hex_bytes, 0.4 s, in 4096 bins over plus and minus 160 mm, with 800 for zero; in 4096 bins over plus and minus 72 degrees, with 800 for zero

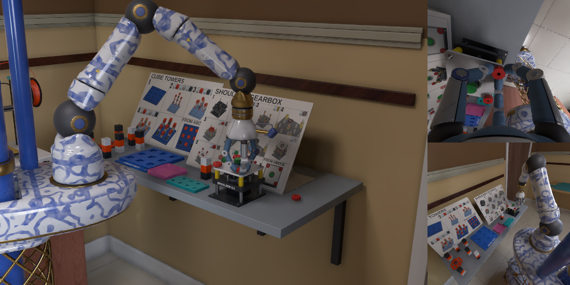R 82 473 1340, 0 100 0, -82 0 -58, 21, tips 0 -19 146, 16 10 146, -16 9 146. Base. Camera 583, 0 28 96, 100 0 0

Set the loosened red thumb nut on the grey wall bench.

7FF8007FC7FE8002F8F4680080080080080080080E7FF7FC800800800
